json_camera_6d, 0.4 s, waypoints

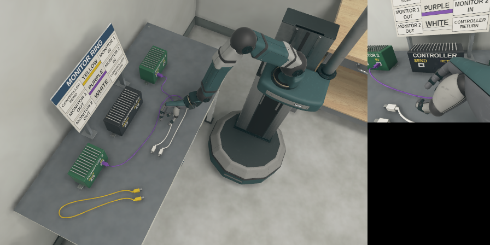R -88 -8 1514, -41 86 31, -85 -48 22, 15, tips 15 26 124, 16 69 126, 7 43 74. Base. Camera 1454, 3 -46 -89
{"arm": {"position": [-0.088, -0.008, 1.514], "rotation": [-0.338, 0.174, -0.925, -0.847, -0.484, 0.219], "gripper": 0.015, "thumb": [0.015, 0.026, 0.124], "index": [0.016, 0.069, 0.126], "middle": [0.007, 0.043, 0.074]}, "base": [0.000, 0.000, 0.000]}

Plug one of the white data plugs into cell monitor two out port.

{"arm": {"position": [-0.087, -0.009, 1.514], "rotation": [-0.339, 0.173, -0.925, -0.846, -0.486, 0.219], "gripper": 0.015, "thumb": [0.016, 0.025, 0.124], "index": [0.015, 0.068, 0.126], "middle": [0.007, 0.044, 0.073]}, "base": [0.063, 0.000, 0.005]}
